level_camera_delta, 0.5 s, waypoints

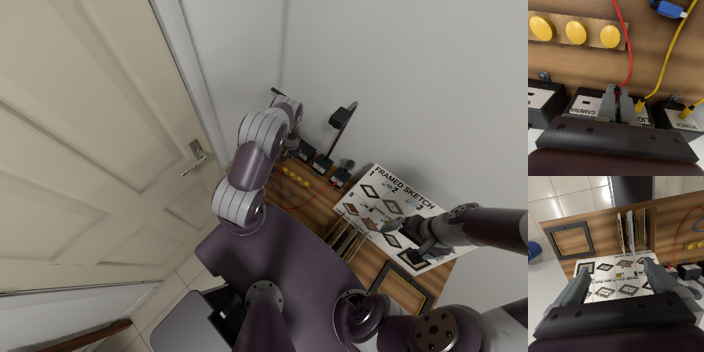R 403 595 81, 0 100 0, -74 0 67, 94. L 149 875 558, 14 98 15, -73 0 69, 10. Base. Camera 928, 0 90 44, 100 0 0

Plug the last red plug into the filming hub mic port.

R500500500500500500500 L503500503500499500490 B500500500
